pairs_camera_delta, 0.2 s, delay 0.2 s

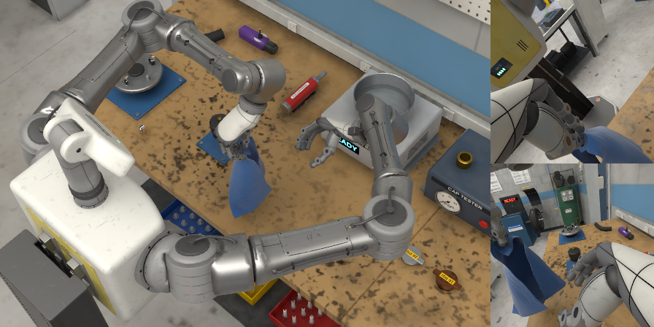R 157 -24 1812, -59 69 42, -42 -71 57, 47, tips 13 19 134, 25 82 135, 6 83 135, -11 84 131. L -17 -37 1743, 20 53 82, 85 -52 13, 0, tips 16 -35 134, 25 -49 134, 8 -52 136, -11 -52 132. Camera 2597, -7 -59 -80

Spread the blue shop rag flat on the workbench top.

R: position x=-14 y=-4 z=+6 rotation rx=-0.6 ry=-2.8 rz=-2.0 grip=-1 thumb thumb_x=+0 thumb_y=+0 thumb_z=+0 index index_x=+0 index_y=+0 index_z=+0 middle middle_x=+0 middle_y=+0 middle_z=+0 ring ring_x=+0 ring_y=+0 ring_z=+0 | L: position x=-7 y=-1 z=+2 rotation rx=+3.0 ry=+12.0 rz=+11.9 thumb thumb_x=+2 thumb_y=-23 thumb_z=-9 index index_x=-4 index_y=+9 index_z=-4 middle middle_x=-2 middle_y=+6 middle_z=-3 ring ring_x=+0 ring_y=+0 ring_z=+0
